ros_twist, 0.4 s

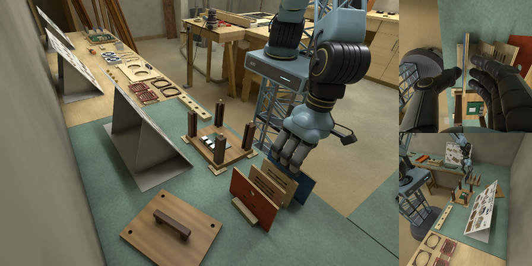R 490 468 125, 6 0 -100, 100 4 6, 15, tips 0 -20 176, 30 19 178, 0 18 178, -30 18 178. Base. Camera 949 692 554, -42 -67 -62, -85 52 2

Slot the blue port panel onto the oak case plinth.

twist: {linear: {x: 0.000, y: 0.001, z: -0.026}, angular: {x: 0.00, y: 0.00, z: 0.00}}
gripper: {position: 0.016}
thumb: {thumb_x: 0.000, thumb_y: 0.000, thumb_z: 0.000}
index: {index_x: 0.000, index_y: 0.000, index_z: 0.000}
middle: {middle_x: 0.000, middle_y: 0.000, middle_z: 0.000}
ring: {ring_x: 0.000, ring_y: 0.000, ring_z: 0.000}
cmd_vel: {linear: {x: 0.000, y: 0.000}, angular: {z: 0.000}}
